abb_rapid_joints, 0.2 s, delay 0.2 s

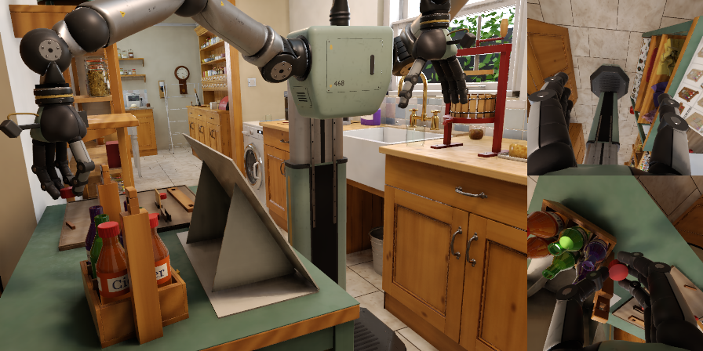R joints -40 129 -32 56 -19 62 -119, 403 -797 1061, 0 1 -100, -71 -71 -1, 24, tips 0 -17 144, 23 12 147, 0 25 148, -23 11 147. L joints 128 4 -105 90 -77 37 -94, 484 -42 1176, 0 0 -100, 0 -100 0, 126, tips 0 76 145, 23 -74 147, 0 -74 147, -23 -74 147. Torso joints 780. Base. Camera 1169 -717 1227, -91 35 -23, 37 93 -5
T_ROB_R: MoveAbsJ [-40.3,128.9,-32.1,56.3,-18.7,61.6,-118.8], vmax, fine, tool0;
T_ROB_R: g_MoveTo 23.9;
T_ROB_R: Set_thumb [0.0,-17.0,144.1];
T_ROB_R: Set_index [23.0,11.7,147.0];
T_ROB_R: Set_middle [0.0,24.6,148.3];
T_ROB_R: Set_ring [-23.0,11.2,146.6];
T_ROB_L: MoveAbsJ [127.7,3.5,-105.1,90.4,-77.3,37.5,-93.9], vmax, fine, tool0;
T_ROB_L: g_MoveTo 126.1;
T_ROB_L: Set_thumb [0.0,75.7,144.9];
T_ROB_L: Set_index [23.0,-74.1,146.5];
T_ROB_L: Set_middle [0.0,-74.1,146.5];
T_ROB_L: Set_ring [-23.0,-74.1,146.5];
Set_torso [779.7];
Set_base [0.0,0.0,0.0];

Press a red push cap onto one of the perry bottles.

T_ROB_R: MoveAbsJ [-44.9,134.4,-29.1,53.8,-11.7,65.2,-124.7], vmax, fine, tool0;
T_ROB_R: g_MoveTo 8.5;
T_ROB_R: Set_thumb [0.0,-9.6,141.5];
T_ROB_R: Set_index [23.0,11.6,147.0];
T_ROB_R: Set_middle [0.0,9.1,143.9];
T_ROB_R: Set_ring [-23.0,11.5,146.7];
Set_base [0.1,-0.1,0.0];
